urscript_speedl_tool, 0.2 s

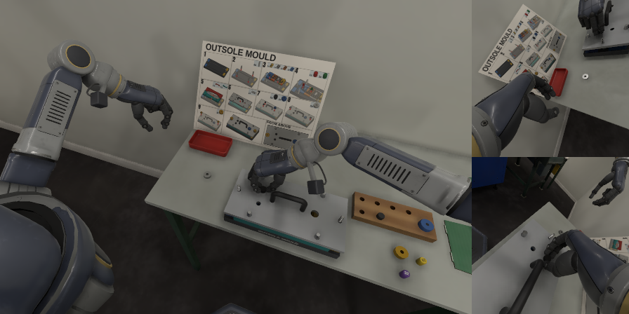R 78 537 338, -4 100 1, -98 -4 21, 11, tips 15 36 125, 24 62 125, 6 61 126, -9 41 60, -21 41 54. L -221 444 484, 0 100 0, -91 0 -42, 24, tips 15 -27 125, 23 -66 125, 7 -66 125, -10 -40 66, -21 -39 59. Base. Camera 607, 0 77 64, 100 0 0

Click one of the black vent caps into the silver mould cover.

speedl(in_tool([0.000, -0.003, -0.016, 0.00, 0.00, 0.00]), a=5) # right
rq_move(255) # right
set_thumb([0.000, 0.000, 0.000]) # right
set_index([0.000, 0.000, 0.000]) # right
set_middle([0.000, 0.000, 0.000]) # right
set_ring([0.000, 0.000, 0.000]) # right
set_little([0.000, 0.000, 0.000]) # right
speedl(in_tool([0.000, 0.000, 0.000, 0.00, 0.00, 0.00]), a=5) # left
rq_move(192) # left
set_thumb([0.000, 0.000, 0.000]) # left
set_index([0.000, 0.000, 0.000]) # left
set_middle([0.000, 0.000, 0.000]) # left
set_ring([0.000, 0.000, 0.000]) # left
set_little([0.000, 0.000, 0.000]) # left
set_base([0.000, 0.000, 0.00])
